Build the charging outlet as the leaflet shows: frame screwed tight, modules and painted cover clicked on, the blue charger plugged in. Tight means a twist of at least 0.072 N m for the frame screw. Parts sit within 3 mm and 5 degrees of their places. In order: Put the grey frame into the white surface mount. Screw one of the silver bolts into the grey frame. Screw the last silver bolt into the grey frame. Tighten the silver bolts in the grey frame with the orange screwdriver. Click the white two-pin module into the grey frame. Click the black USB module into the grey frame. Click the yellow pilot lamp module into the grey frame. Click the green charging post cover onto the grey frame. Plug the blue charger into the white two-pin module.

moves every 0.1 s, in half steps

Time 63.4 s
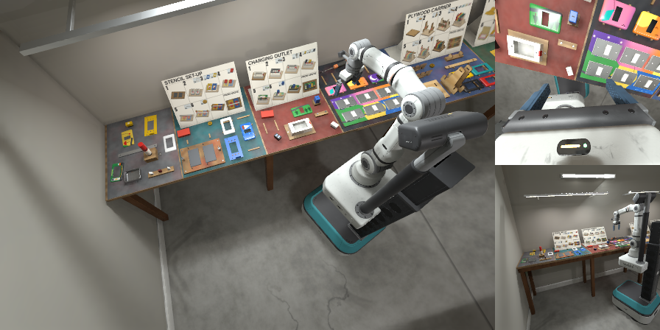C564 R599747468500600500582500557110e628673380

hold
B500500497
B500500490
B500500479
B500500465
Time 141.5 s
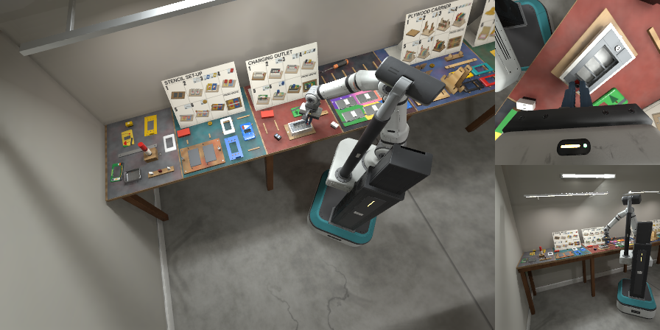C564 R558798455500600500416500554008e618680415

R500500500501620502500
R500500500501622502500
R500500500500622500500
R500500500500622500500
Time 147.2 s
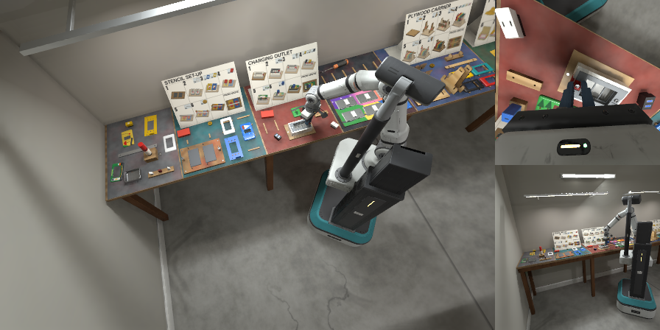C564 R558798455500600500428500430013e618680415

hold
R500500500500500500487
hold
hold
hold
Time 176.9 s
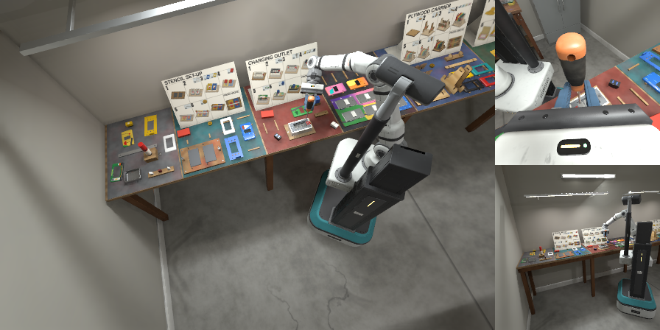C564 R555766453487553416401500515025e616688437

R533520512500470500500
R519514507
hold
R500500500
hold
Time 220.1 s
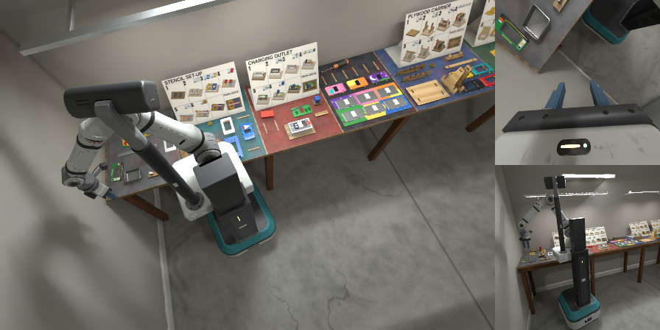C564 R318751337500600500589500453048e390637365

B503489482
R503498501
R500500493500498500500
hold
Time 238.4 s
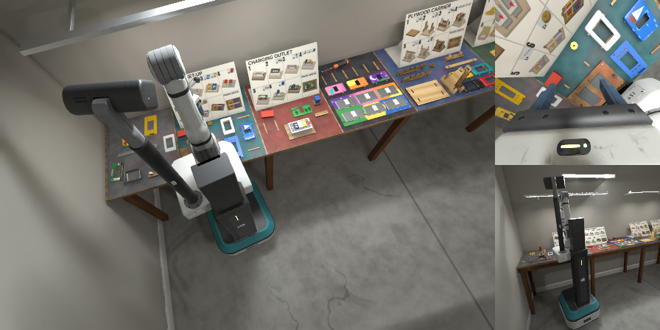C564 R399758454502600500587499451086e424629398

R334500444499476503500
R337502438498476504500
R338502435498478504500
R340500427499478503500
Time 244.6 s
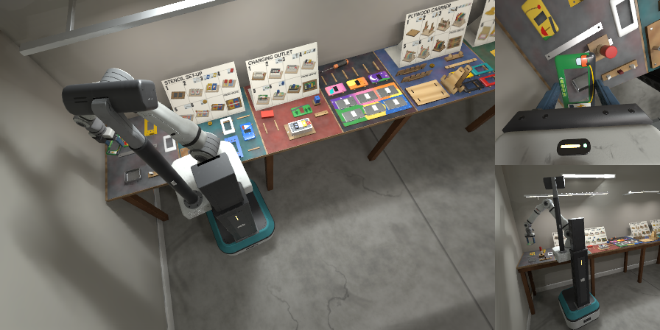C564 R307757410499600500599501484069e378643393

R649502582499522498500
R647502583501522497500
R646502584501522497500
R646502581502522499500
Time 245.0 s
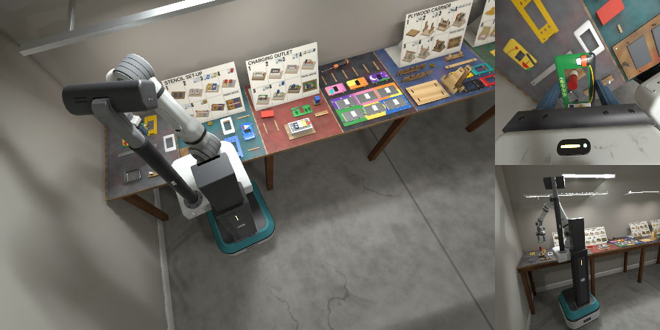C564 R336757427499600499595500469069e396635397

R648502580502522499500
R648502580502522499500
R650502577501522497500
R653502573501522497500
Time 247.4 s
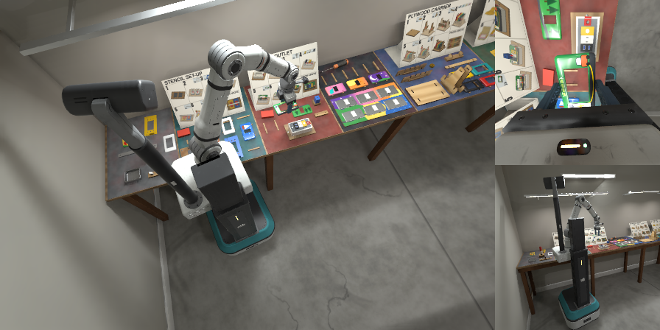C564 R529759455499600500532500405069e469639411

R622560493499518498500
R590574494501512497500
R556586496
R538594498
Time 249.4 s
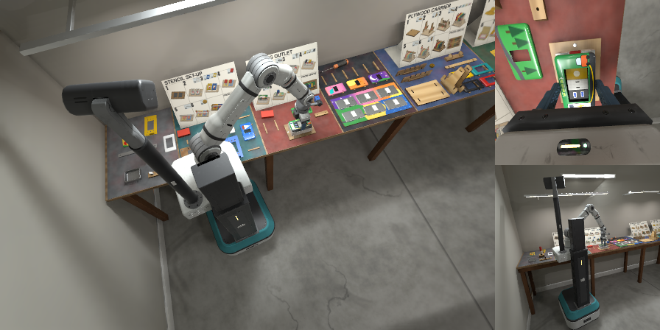C564 R547797453500600500525500403069e498664422

R500516500
R498516501
R500516500
hold
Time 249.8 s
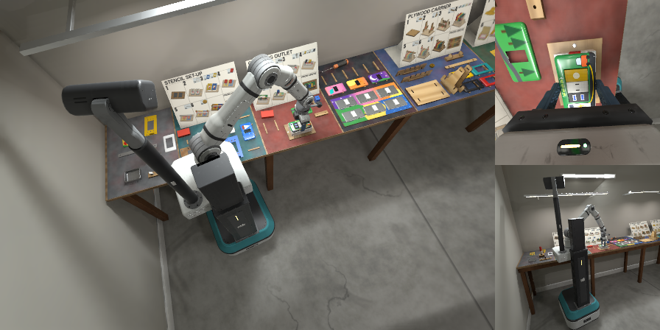C564 R547799453500600500525500403069e499666423

R501514502
hold
hold
R500504500
R500498500
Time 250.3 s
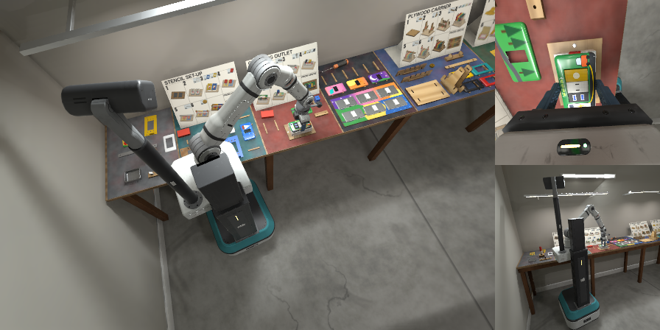C564 R547799453500600500525500403069e499666423

R500496500
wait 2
R500496500500500500514
R500496500500500500509
hold
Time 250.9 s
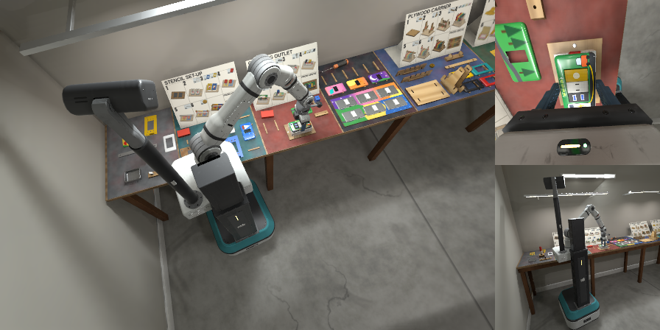C564 R547799453500600500525500403075e499666423

hold
hold
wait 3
R501482502500496500500
R505466509500490500500
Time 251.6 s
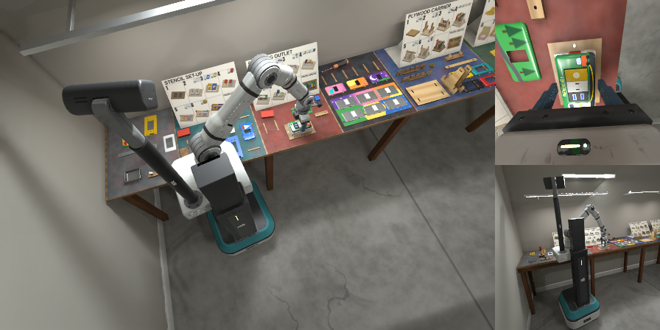C564 R547798453500600500526500403078e498665422

R521456534500472500500
R538462561500450500468
R552472581500424500500
R554484589498404501500
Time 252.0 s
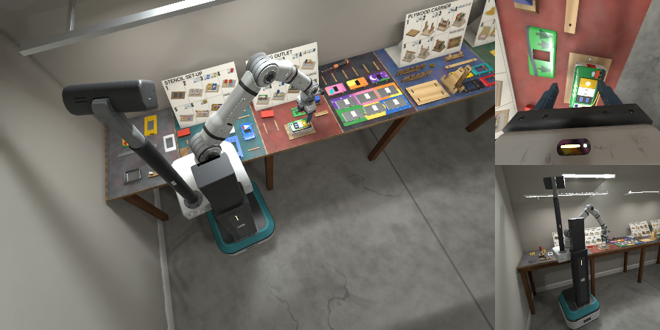C564 R554790464500600500555500417071e497666425

R562492598500394500500
R566498607500392500500
R567502605500392500500
R561506596499394498500
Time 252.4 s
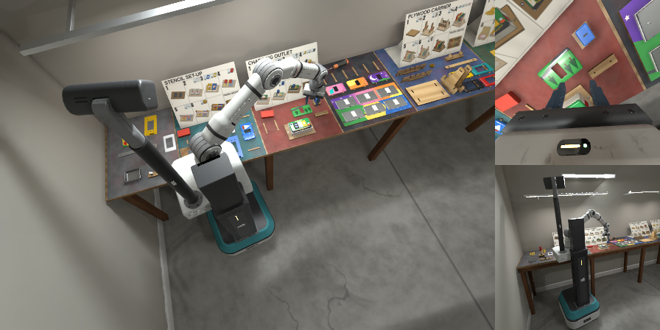C564 R566789484499600500597501476046e503682435

R554510584501410497500
R547514572502430499500
R536522555502460499500
R526526538502484499500
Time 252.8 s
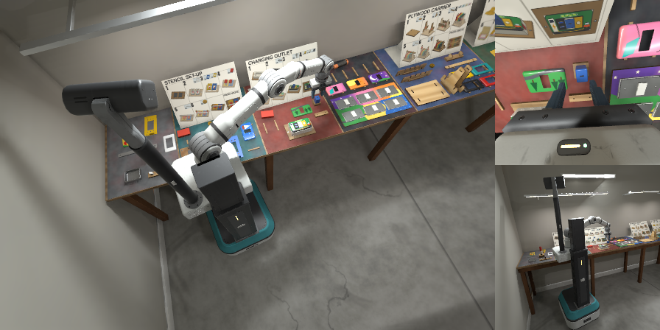C564 R575792499500600500597501526046e507704442

R513518520
R504506507
hold
hold
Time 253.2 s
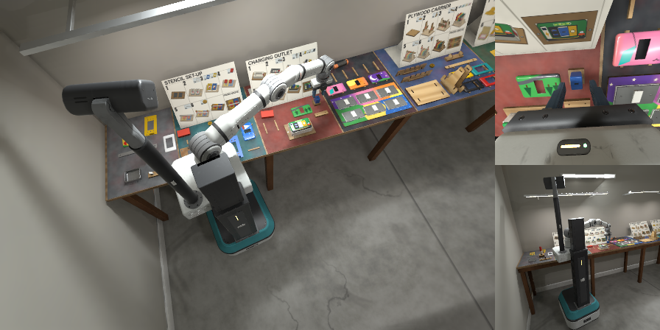C564 R577794501500600500596500527046e508710444

hold
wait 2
R499510498500502500500
R496520498500504500500
R496530498500504500500
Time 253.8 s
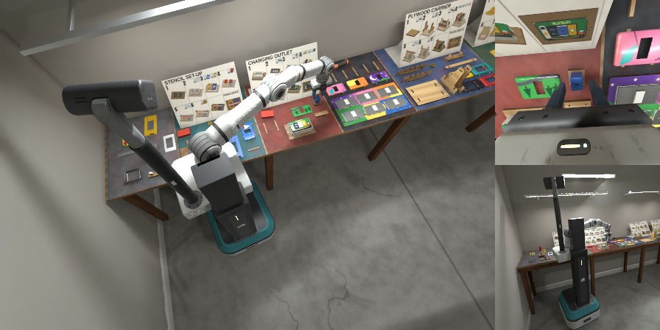C564 R577796501500600500597500526046e508710444

R499532498
R500532500
R500526500
R500514500
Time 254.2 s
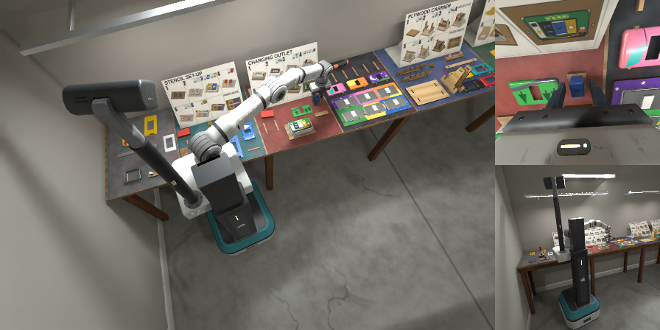C564 R577802501500600500597500525046e508713444

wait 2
R500500500500500500460
R500500500500500500460
R500500500500500500460
hold
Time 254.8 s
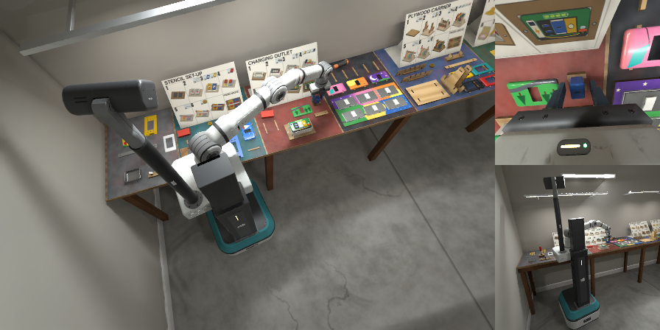C564 R577803501500600500597500525046e508714444

hold
R500500500500500500460
R500500500500500500466
hold
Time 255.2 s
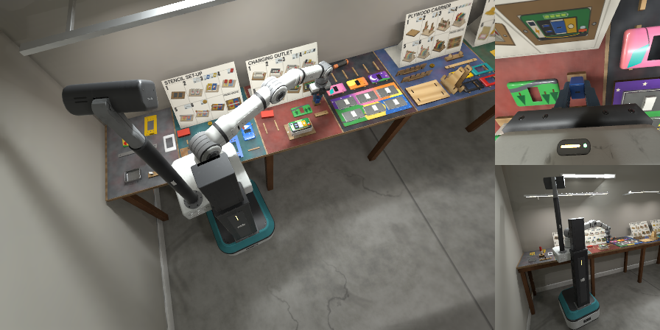C564 R577803501500600500597500525025e508714444

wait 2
R500484500
R499464498
R495438491
R486424478
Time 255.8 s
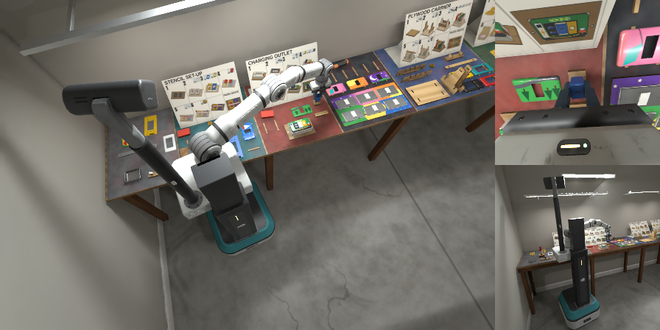C564 R576797500500600500597500525025e508708443

R470424451
R451436424
R437456401
R430476390
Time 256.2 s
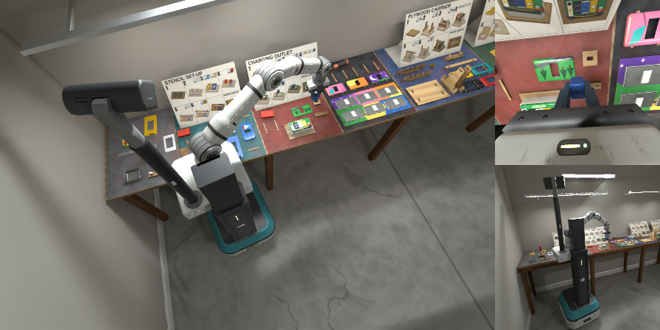C564 R568784487501600501597499525025e502682435

R427494385
R427502385
R431508392
R438514402
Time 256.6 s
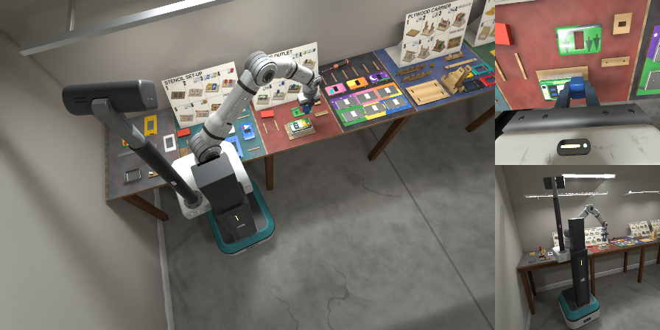C564 R554784464501600501597499525025e495663424

R453522428
R472526454
R487520480
R496510493
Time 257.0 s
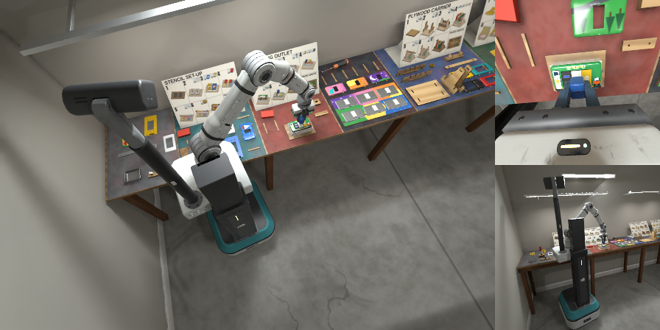C564 R547788454500600500597500525025e494659420

hold
hold
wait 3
R500502500
R499506503
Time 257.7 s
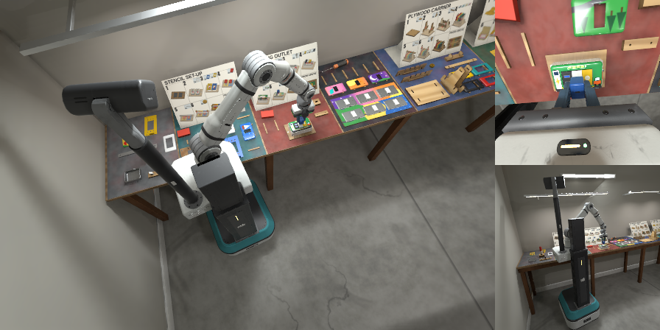C564 R547788453500600500597500525025e494659420

R499508503
R498510501
R500510500
R500510500
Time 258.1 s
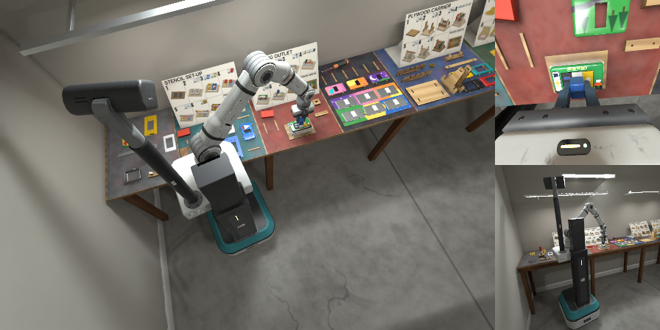C564 R547790454500600500597500525025e495661421

hold
hold
hold
R500508500
R500516500
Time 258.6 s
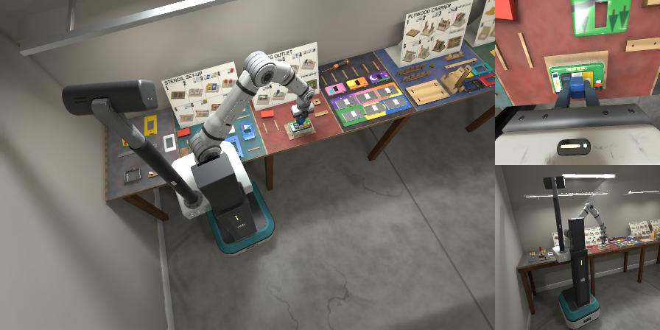C564 R547791454500600500597500525025e495661421

R500522500
R500520500
R500518500
hold
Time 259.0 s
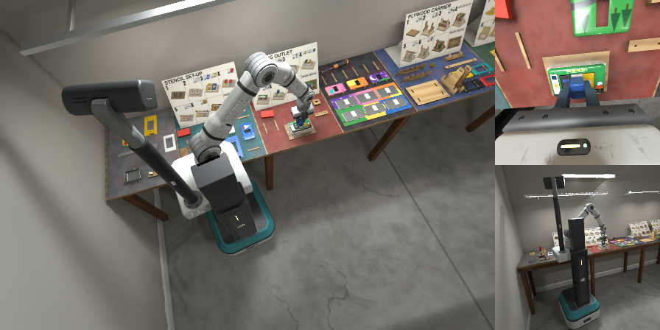C564 R547794454500600500597500525025e496663422

hold
R500504500
R500498500
R500496500
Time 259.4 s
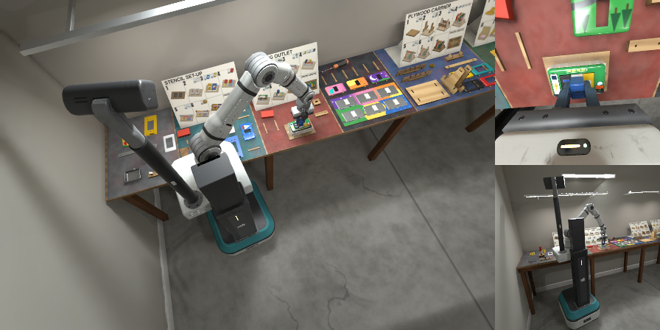C564 R547794454500600500597500525025e496662422

hold
hold
R500496500500500500514
R500496500500500500509
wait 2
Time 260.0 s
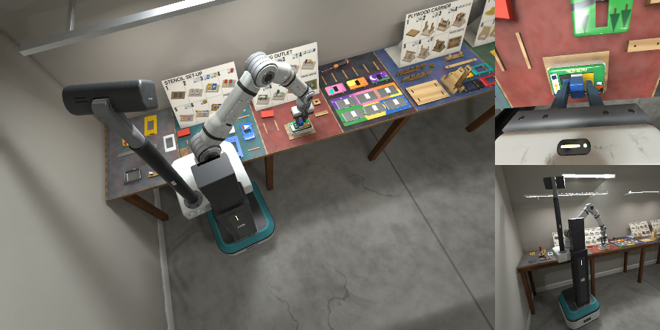C564 R547793454500600500597500525034e496662421

hold
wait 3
R500480500
R500458500
R501428494
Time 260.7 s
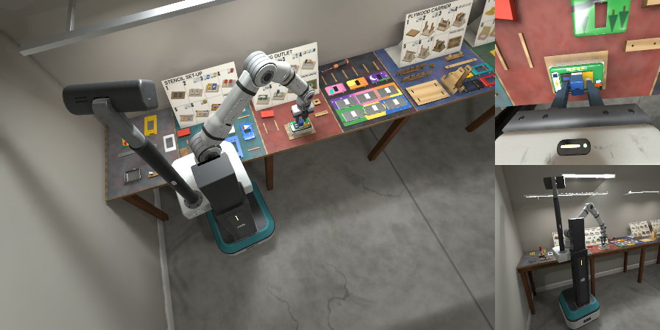C564 R547789454500600500597500525034e494660420

R502414487500500500536
R509406469
R513412452
R514430449
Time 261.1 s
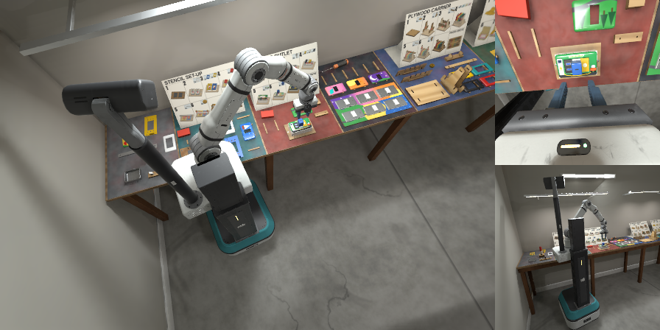C564 R548772448500600500597500525044e487651413

R511454460
R505480478
R502494492
hold
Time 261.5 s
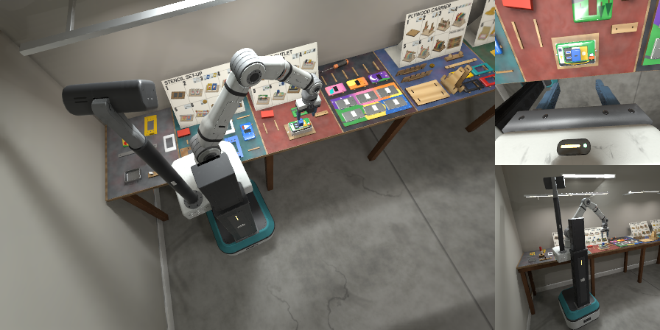C564 R550766443500600500597500525070e485648409

hold
hold
hold
hold
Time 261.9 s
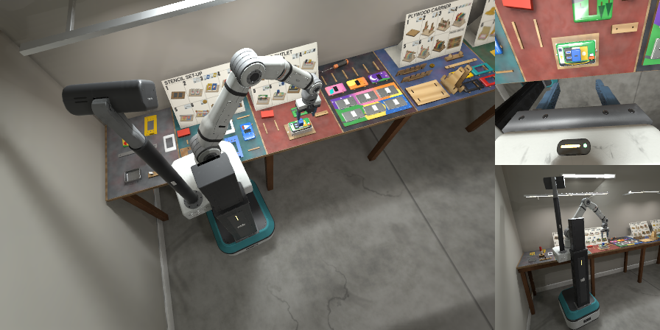C564 R550766443500600500597500525070e485648409

hold
hold
hold
hold
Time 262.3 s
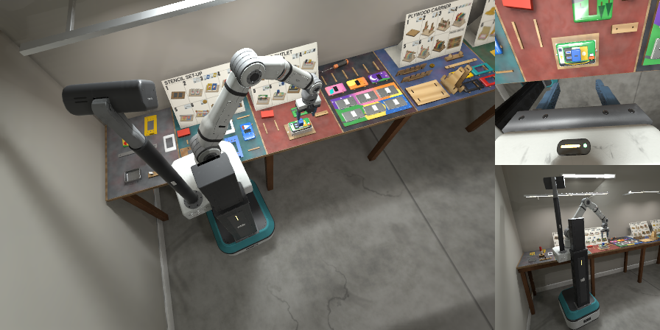C564 R550766443500600500597500525070e485648409

done
